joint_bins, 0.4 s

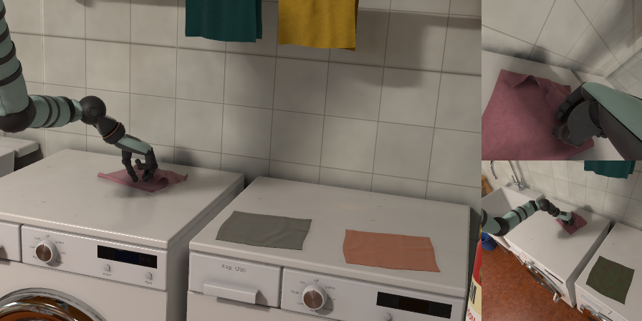R joints -6 20 67 56 -46 3, 552 -113 17, 6 -8 -99, 61 -79 10, 11, tips 15 34 124, 22 61 126, 5 60 125, -11 40 66, -27 38 60. Torso joints 485. Base. Camera -1183 -929 621, 92 28 -28, 30 -95 5

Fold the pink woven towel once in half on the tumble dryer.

132 132 124 124 123 127 61 129 124 128 128 131 128 128 130 128 128 128 128 128 128 128 128 128 128 128
